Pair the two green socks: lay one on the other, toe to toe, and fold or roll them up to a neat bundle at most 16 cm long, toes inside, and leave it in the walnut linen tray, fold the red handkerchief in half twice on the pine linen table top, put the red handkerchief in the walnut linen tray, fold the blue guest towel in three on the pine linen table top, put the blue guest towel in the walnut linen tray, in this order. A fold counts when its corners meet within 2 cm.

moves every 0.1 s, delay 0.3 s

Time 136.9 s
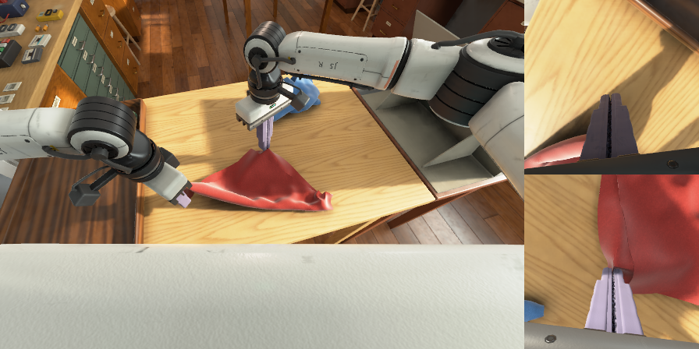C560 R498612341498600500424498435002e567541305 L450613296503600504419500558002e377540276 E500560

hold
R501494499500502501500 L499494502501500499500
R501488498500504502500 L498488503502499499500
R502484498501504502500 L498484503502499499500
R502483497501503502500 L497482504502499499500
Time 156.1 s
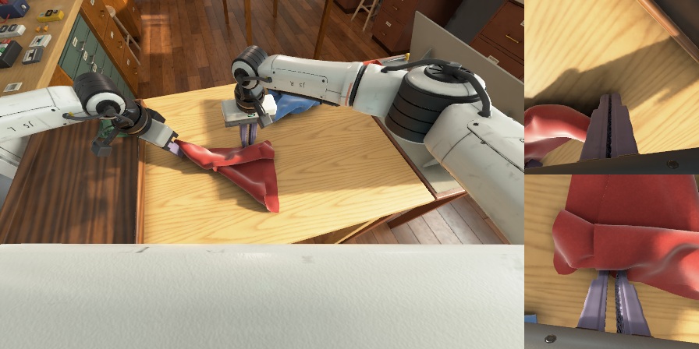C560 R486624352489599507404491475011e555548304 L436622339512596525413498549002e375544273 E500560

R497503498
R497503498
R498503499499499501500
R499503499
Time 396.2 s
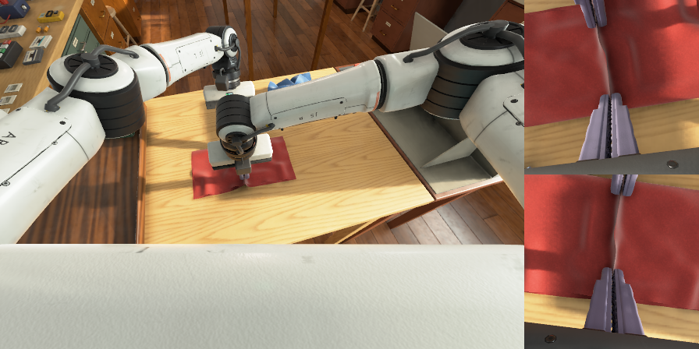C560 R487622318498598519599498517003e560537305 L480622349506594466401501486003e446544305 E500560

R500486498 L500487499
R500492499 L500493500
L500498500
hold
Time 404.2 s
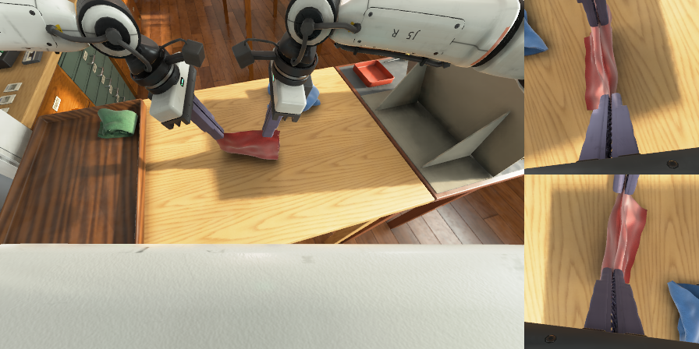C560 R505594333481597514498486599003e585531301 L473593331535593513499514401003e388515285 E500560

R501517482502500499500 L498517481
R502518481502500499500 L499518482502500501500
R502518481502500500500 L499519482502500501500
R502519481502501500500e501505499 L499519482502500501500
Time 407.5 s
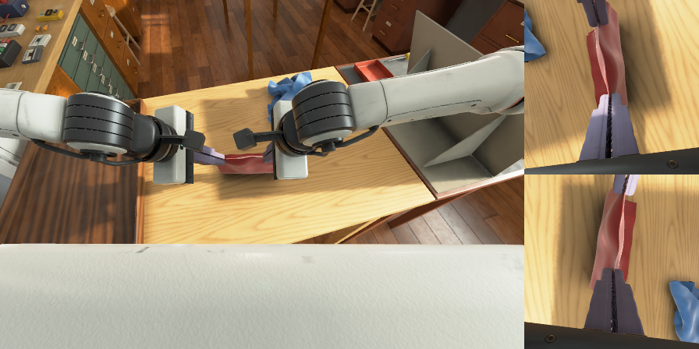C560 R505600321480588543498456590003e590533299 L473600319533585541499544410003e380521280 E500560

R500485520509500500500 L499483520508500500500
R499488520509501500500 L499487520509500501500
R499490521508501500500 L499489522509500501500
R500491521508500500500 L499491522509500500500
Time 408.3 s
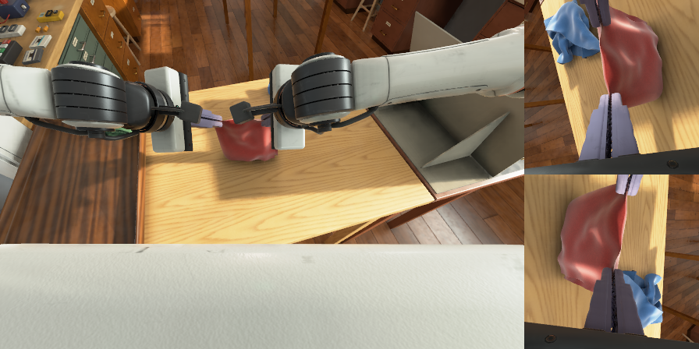C560 R505587338479575563498435576003e590529299 L473587337532572561498565424003e381519279 E500560

hold
hold
R501500500
hold
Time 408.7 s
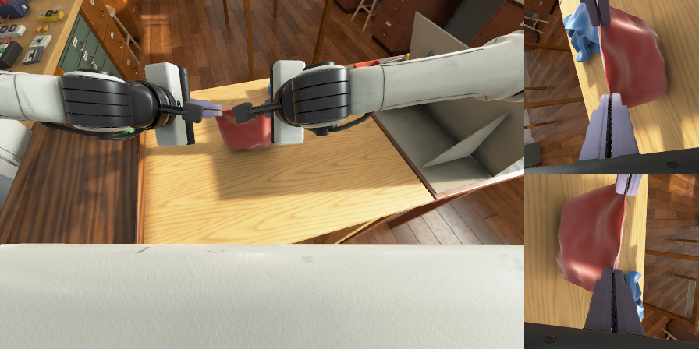C560 R504585344479567571499427569003e590530299 L472585343532565568498573431003e381521280 E500560

hold
hold
hold
L500500500
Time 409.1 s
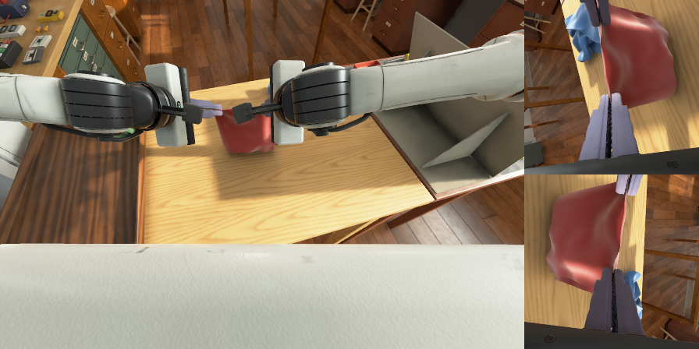C560 R504585344479567571499427568003e590530299 L472585343532565569498573432003e381521280 E500560

hold
hold
hold
hold
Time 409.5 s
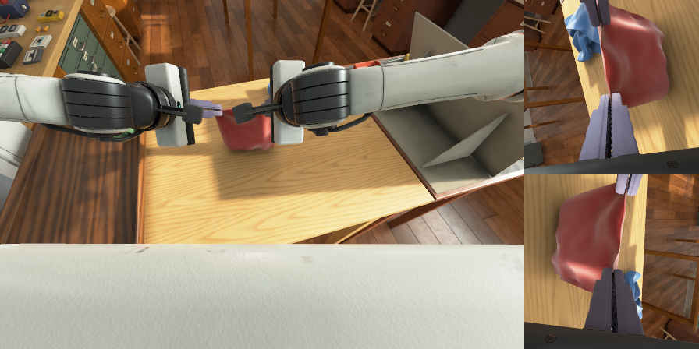C560 R504585344479567571499427568003e590530299 L472585343532565569498573432003e381521280 E500560

hold
hold
hold
hold
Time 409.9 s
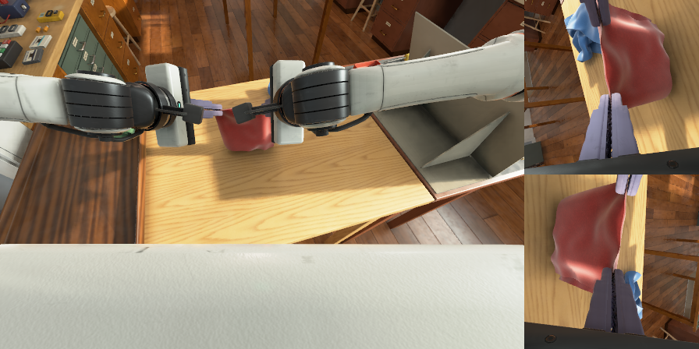C560 R505585344479567571499427568003e590530299 L472585343532565569498573432003e381521280 E500560

hold
hold
hold
hold
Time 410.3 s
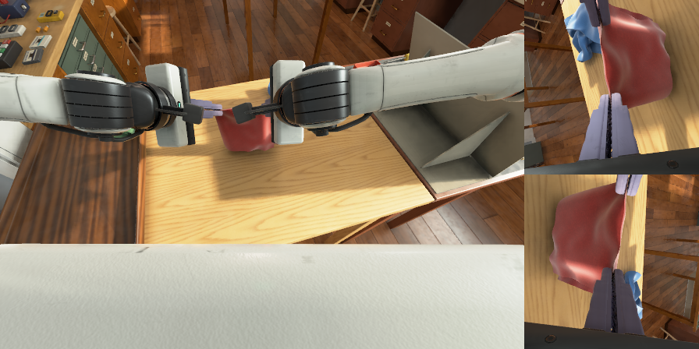C560 R505585344479567571499427568003e590530299 L472585343532565569498573432003e381521280 E500560

hold
hold
hold
hold
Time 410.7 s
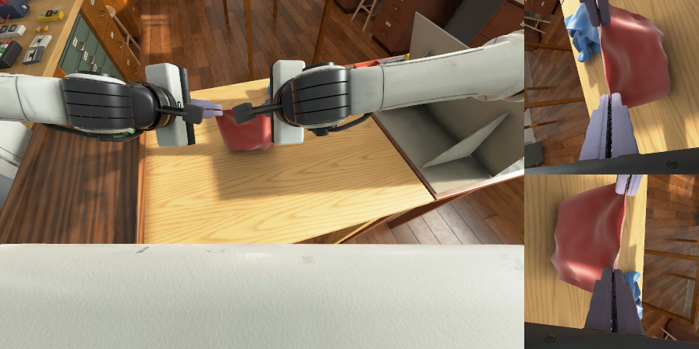C560 R505585344479567571499427568003e590530299 L472585343532565569498573432003e381521280 E500560

hold
hold
hold
hold
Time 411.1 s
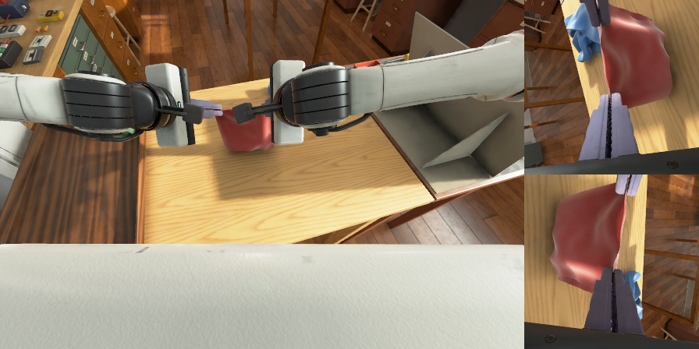C560 R505585344479567571499427568003e590530299 L472585343532565569498573432003e381521280 E500560

R500500510 L499500510
R499500520e497497501 L498501520
R499500526 L498502526
R499500528 L498501528e509496507
R499501524 L498501524
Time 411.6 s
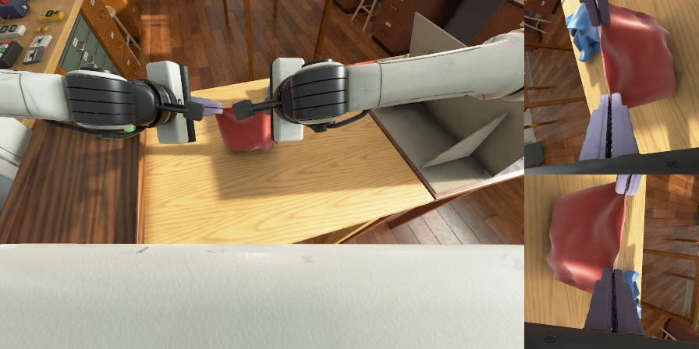C560 R504585347479567571499427568003e590530299 L472585346532565569498573432003e381521280 E500560

R500502517 L498501517
R500505506 L499505506
R501511497 L500511496
R501514491 L500514489
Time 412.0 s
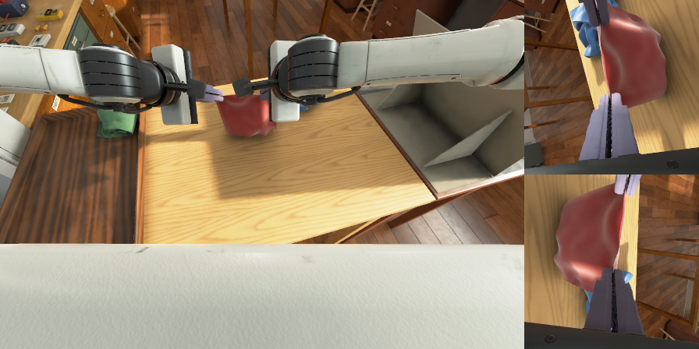C560 R504585358479567571499427569003e588529299 L472585356532565569498573432003e384519283 E500560

R501513487 L500513486
R501510485e501502500 L500510484499499500500
R502506483499500500500 L500506483498499500500
R502503482 L500503481
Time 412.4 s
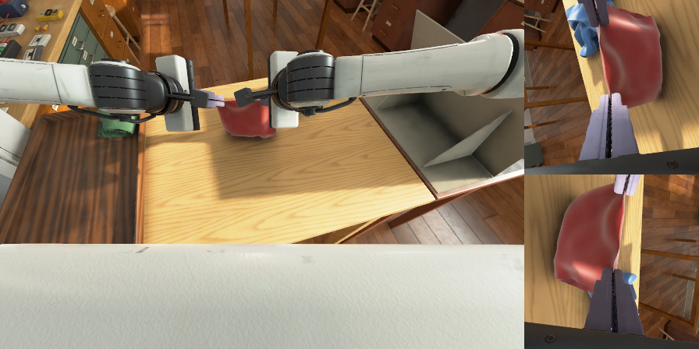C560 R504589356479567571499427568003e588531300 L472589354532565569498573432003e384522283 E500560

R502503481498501500500 L500503480498500500500
R502503480498501499500 L500503480
R502503480498500499500 L500503480498500501500e497498497
R502503480497500499500 L500503481497500501500
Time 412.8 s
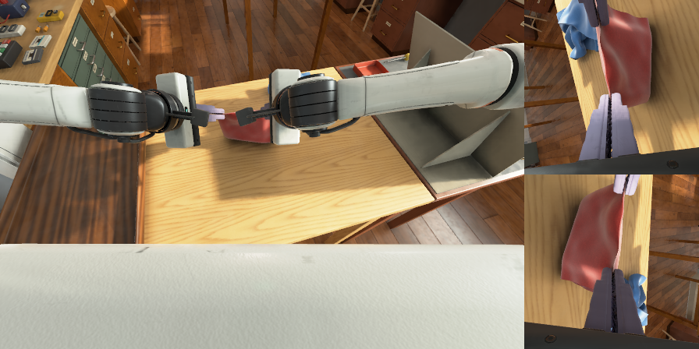C560 R504592349478568570499428569003e589533299 L472592346532566568499572430003e382525282 E500560

R502502480496501499500 L499503481496500500500
R502502481495501499500 L499502481495500500500
R502503481495500499500 L499502481495499500500
R502503482495500500500 L500503482495499501500
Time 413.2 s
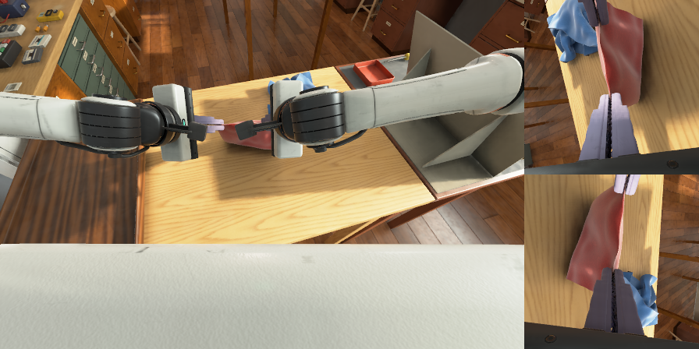C560 R505593340479570568499430572003e590533299 L472593338532569565498569428003e381524281 E500560

R502504482495501500500 L500504482495500501500e501495500
R502507482494501499500 L500506482494500500500
R502510482494500499500 L500509482493500500500
R501514482493500499500 L500514483493500500500
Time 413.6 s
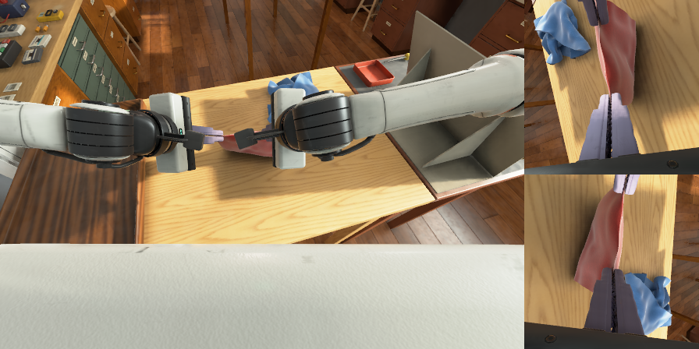C560 R505594332478575562499436577003e590533299 L473594330532573560499564423003e380524280 E500560

R502516482493500499500e498501501 L500517483493500500500
R502517483493500499500 L500518483493499500500e502503503
R501517484493500499500 L499517483493499500500
R501517485492501499500 L499517484492500500500
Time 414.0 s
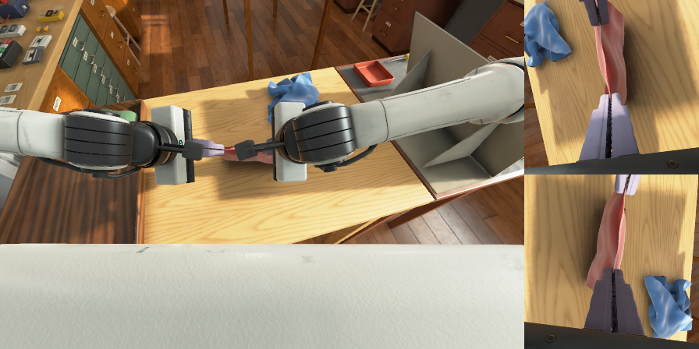C560 R505599324479581555499443582003e590535299 L473599322533578553499556417003e380524279 E500560

R501518485492501499500 L499518484492500500500
R501517486493500499500 L499517486493500500500
R501517486493500499500 L500517486493500501500
R501516486493500499500 L500517486492500501500
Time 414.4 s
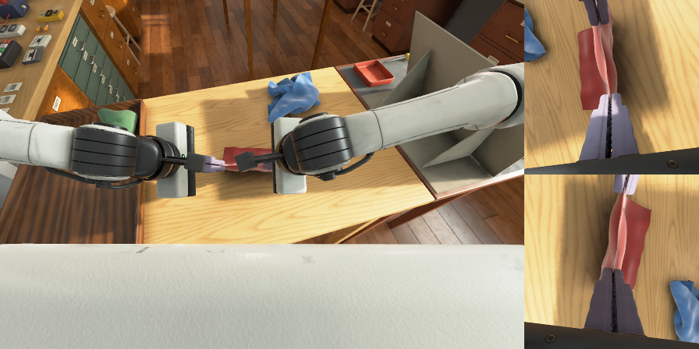C560 R505606317479586547499452588003e590537299 L473606316533583544499547412003e380526280 E500560

R502516486493500499500 L500516487493500500500
R502516486493500499500 L500515487494500500500
R501515487494500499500 L500515487495500500500
R501515488495500499500 L500513487495500500500e503502503
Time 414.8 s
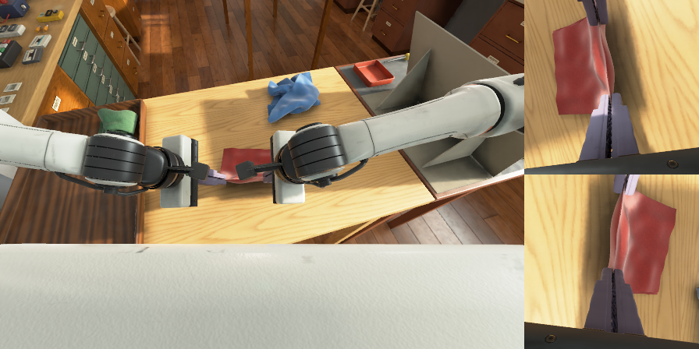C560 R506613312480590538498461592003e589540299 L473613310533588535499538407003e381528281 E500560

R501514488495500500500 L500512486495500500500
R502512489495500500500 L500511488495500500500
R502509491495500499500 L499509491495500500500
R501506495 L499505495
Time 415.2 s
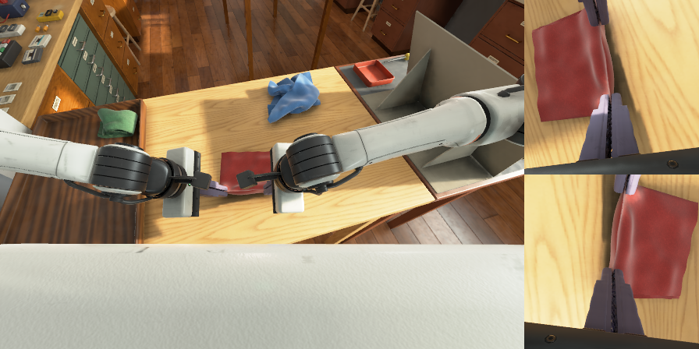C560 R506619306481593530498469595003e589544298 L473619304534590529499531405003e382531282 E500560

hold
L499501500
hold
R501500501 L498500501
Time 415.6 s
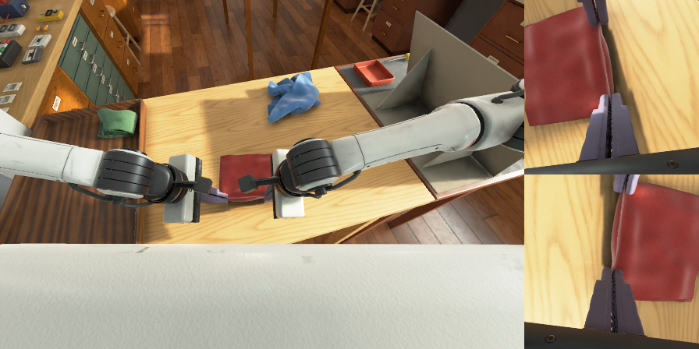C560 R506622303481595526498473596003e589546298 L474621301534591524499526403003e382532283 E500560

R499493506502501500500 L497493506502500501500
R497485512504501500500 L496485512504500501500
R495478516505501500500 L494478517505500501500
R494475518505501499500 L494474520505501500500
R494474521505501499500 L493472521505501500500e494481490
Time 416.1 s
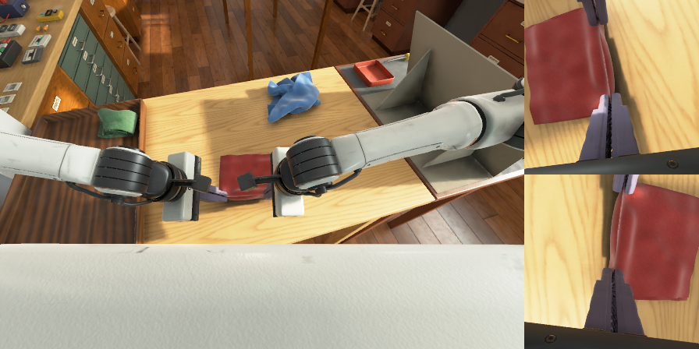C560 R506620305480594528499471596003e589545298 L473619303534591526499528404003e382531282 E500560

R494474522506501500500 L493472522506501501500
R494472523507500500500 L492472524507500501500
R495471525508500500500 L491471525507500500500
R494469527508501500500 L491470528508501500500
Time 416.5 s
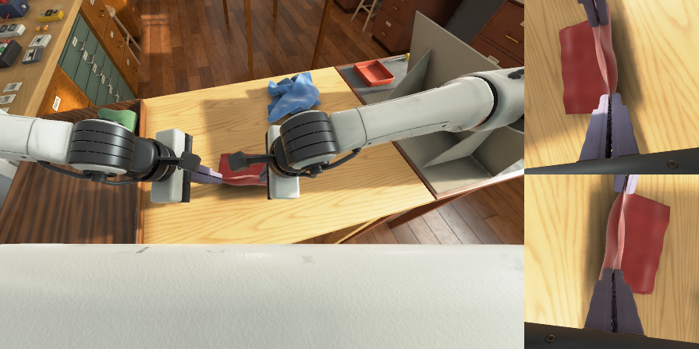C560 R503609313481592535500464593003e587540300 L471608311534588532498535406003e379525278 E500560

R494469528508501500500 L492469530509500501500
R493470529509501499500e491481503 L491471531508500501500e497489492
R492474531509501499500 L490473532508500500500
R492480532508501500500 L490479533508500500500
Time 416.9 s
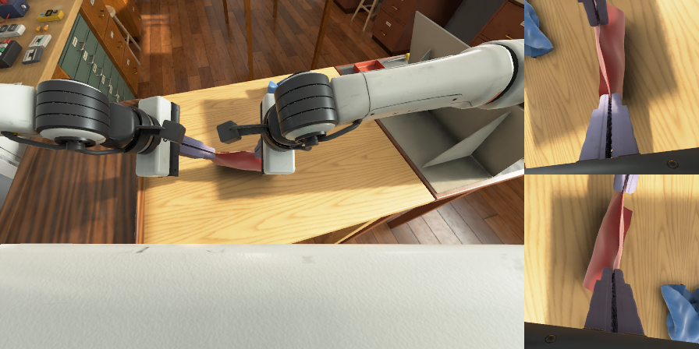C560 R500596323480587545500454589003e585534301 L467596322534584542497546411003e376520274 E500560

R492485533508501500500 L491486533508500501500
R493491534507501500500 L491494535507500501500e503498504
R492496536 L490498538
R492499539503500500500 L490500542503500500500
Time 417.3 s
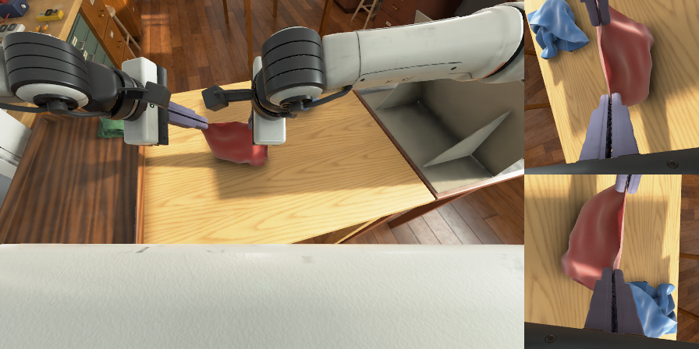C560 R497586336481581555501444583003e582527302 L464585336535579551496555417003e375517271 E500560

R492500543503500500500 L491501544503500500500
R492500545503501500500 L491501545503500500500
R492500546503501500500 L491500545503500500500e514499516
R491500545504500500500 L491500545503500500500
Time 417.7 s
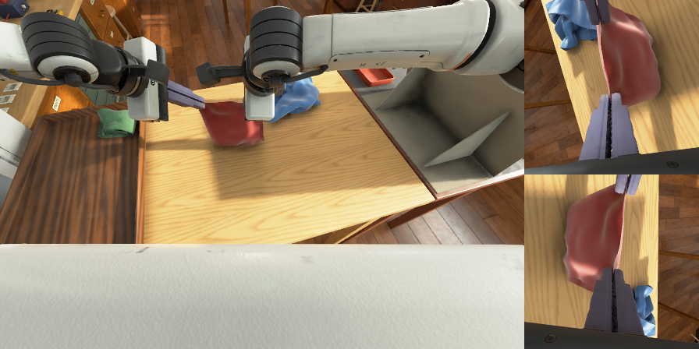C560 R493585352482578560501439580003e577528303 L460585352535576555496560420003e377517274 E500560

R492499542504500500500 L491499543503500501500
R493499536 L492498538503500500500
R494499530503500500500 L493499531503500500500
R495499522504500500500 L494500523503500500500
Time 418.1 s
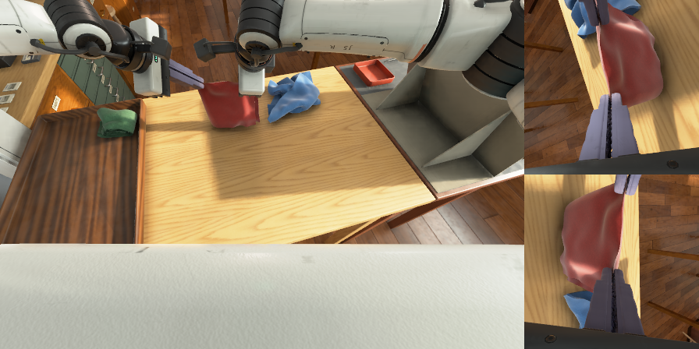C560 R489585371482576563502437577003e569529305 L457585371535574557495563422003e382517281 E500560

R496501515 L495502514503500500500
R498505505502501500500 L497505504
R499509497 L499509496
R500512491 L500512490
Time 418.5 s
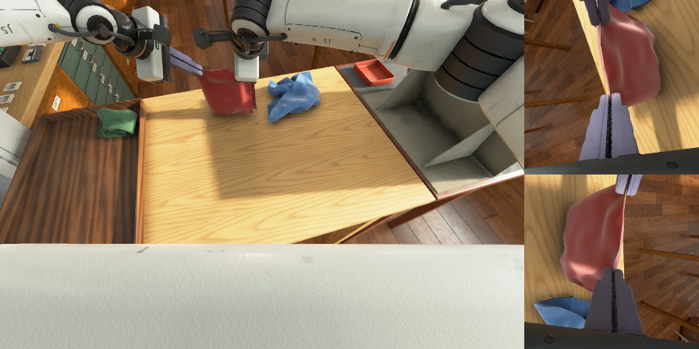C560 R487585382482574565502434575003e562531305 L454585383536572560495565424003e387519286 E500560

R500513487 L500513487e495499496
R500512485 L500512485
R500510483 L500509483
R500508481 L499508480
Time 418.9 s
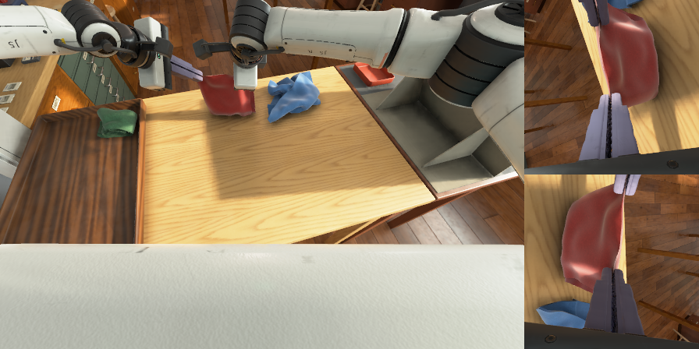C560 R486589381483573567503433574003e562533305 L454589380535571561495566425003e386521285 E500560

R500507480 L499507479
R501508479 L499508479
R501509479 L500509480
R501511480 L500510481
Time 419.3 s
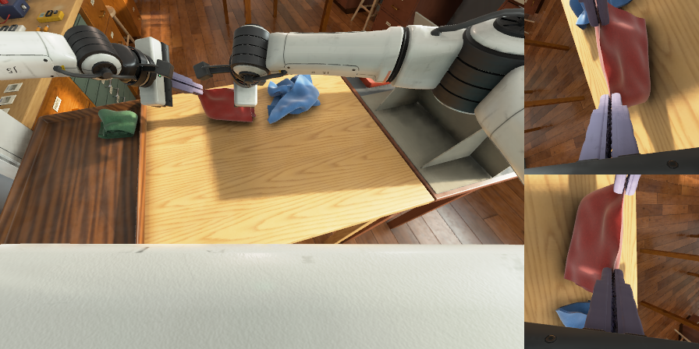C560 R486594373483573567503433574003e565535305 L454594373536571561495566425003e382522282 E500560

R500513481 L499512482
R500513482500500500500 L499513482
R501514481 L499515481e493507492
R501515481 L499515481
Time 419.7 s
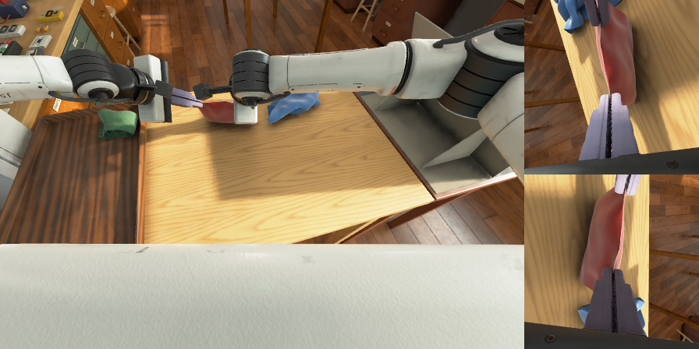C560 R486598364483573567503433574003e567537305 L454598364536571561495566425003e378525278 E500560

R501516482 L498517480
R500517482e499506500 L498517481
R501517482 L499516482
R501516483 L499516482e495509493
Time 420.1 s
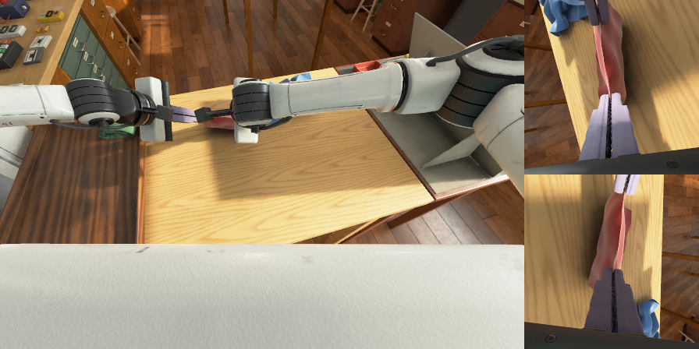C560 R486605356482572567503433574003e568541305 L454605356536571561495566425003e375529274 E500560

R500516483 L499516482
R500516483 L499516483
R501515483 L498516483
R501514483 L498514484
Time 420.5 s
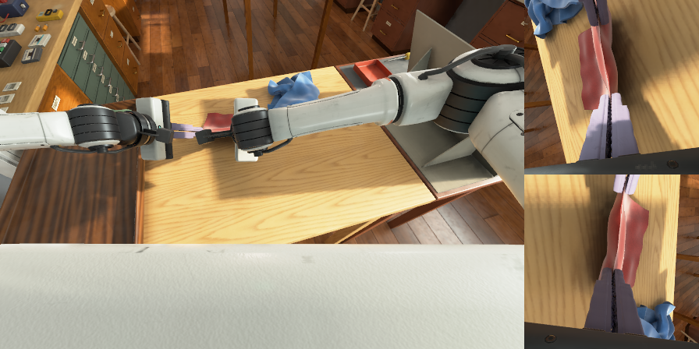C560 R486611348482572567503433574003e568543304 L453610347536571561495566425003e372533271 E500560

R501514484 L499513484
R500514485 L498513484
R499513486 L498512484
R500511487 L498510487e497511491
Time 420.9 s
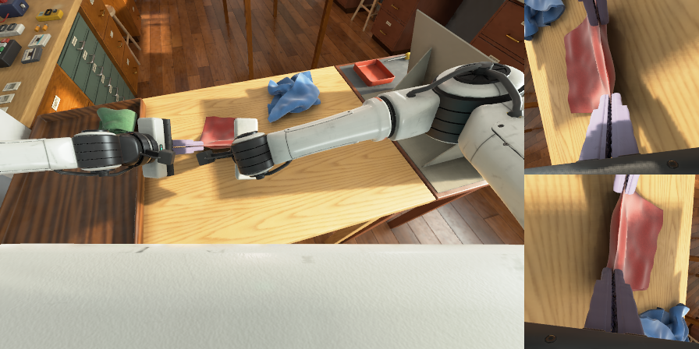C560 R486617340482573566503433574003e567547304 L453617340536571561495566425003e371538267 E500560

R501509490 L499508490
R501505494 L499505494
hold
hold
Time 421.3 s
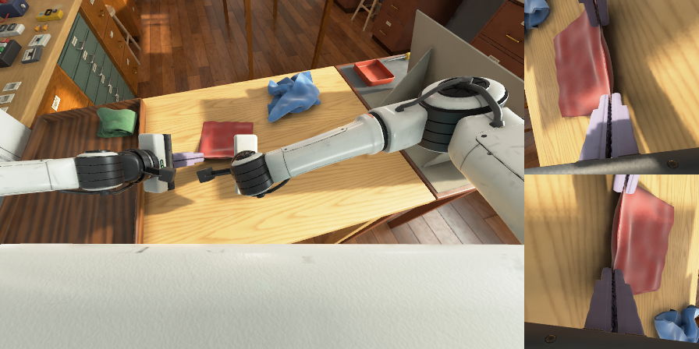C560 R486622334482572567503433574003e566552303 L453622334536571560495566425003e369542264 E500560

hold
R501500501500500499514 L498500502500500501515
R501499502500500499509 L498499503500500501510
R501498503 L499498504
R501497503499501500515 L499498503500499500510
R500498502 L500500501
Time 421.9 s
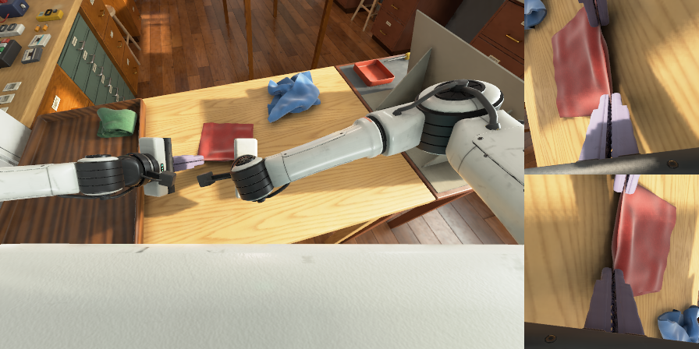C560 R486623333482572567502433574003e565552303 L453622333536571561495566425003e369543263 E500560

R499498502500500500500 L501498502
hold
R500499499 L500500499
R500499496 L500500496
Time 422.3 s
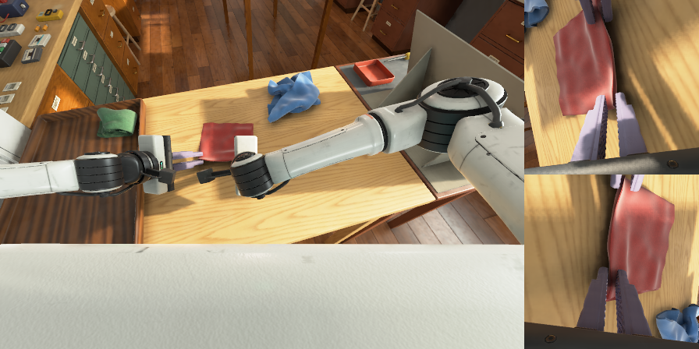C560 R486622334483573566503433574012e566552303 L453622334535571561495566425013e369543263 E500560

R500499493 L500499492
R500500489 L501499489
R500500487 L501499488
R500499488 L500499489
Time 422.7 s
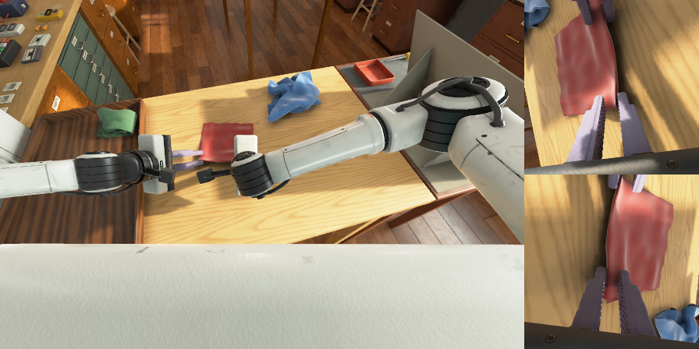C560 R486621334483573566502433574018e566551303 L453621333535571561495566425018e369543263 E500560

R500499491499500500504 L500498492499501500504
R500496494495500500500 L500496495495500500500
R500492497490500500508 L500492496490500501508
R500488498488500500500 L500487497488500501500
